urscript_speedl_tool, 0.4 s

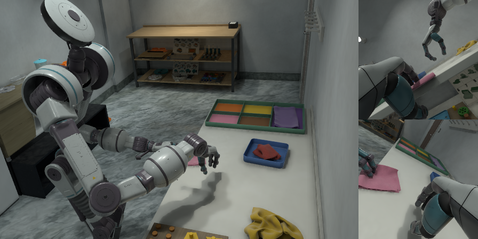R 76 956 1339, 5 100 7, 59 -8 80, 41, tips 21 27 153, 30 88 155, 6 88 155. L -76 1033 1533, 71 67 -22, -64 74 20, 62, tips 21 -17 154, 30 -99 154, 6 -99 154. Base. Camera 1024, -3 45 89, 100 7 0

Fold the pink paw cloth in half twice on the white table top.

speedl(in_tool([0.000, 0.000, 0.000, 0.00, 0.00, 0.00]), a=5) # right
rq_move(167) # right
set_thumb([0.000, 0.000, 0.000]) # right
set_index([0.000, 0.000, 0.000]) # right
set_middle([0.000, 0.000, 0.000]) # right
speedl(in_tool([-0.004, -0.019, -0.006, 0.00, 0.00, 0.00]), a=5) # left
rq_move(121) # left
set_thumb([0.000, 0.000, 0.000]) # left
set_index([0.000, 0.000, 0.000]) # left
set_middle([0.000, -0.001, 0.003]) # left
set_base([0.000, 0.000, 0.000])
